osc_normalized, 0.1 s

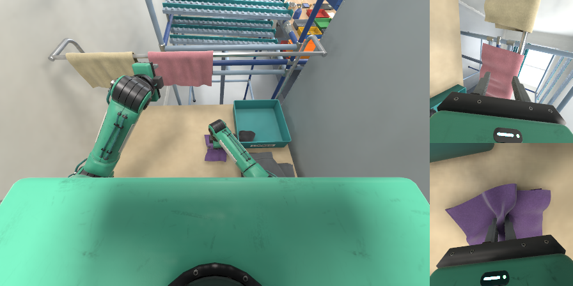R 521 -12 21, 0 0 -100, -100 -5 0, 14. L 594 218 474, 91 1 -41, 41 0 91, 50. Base. Head 0 62. Camera 119 2 830, 47 0 -88, 0 -100 0

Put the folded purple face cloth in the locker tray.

[0.000, 0.000, 0.021, 0.000, 0.000, 0.000, 0.83, 0.000, 0.000, 0.000, 0.000, 0.000, 0.000, 0.09, 0.000, 0.000, 0.000, 0.000, 0.000]
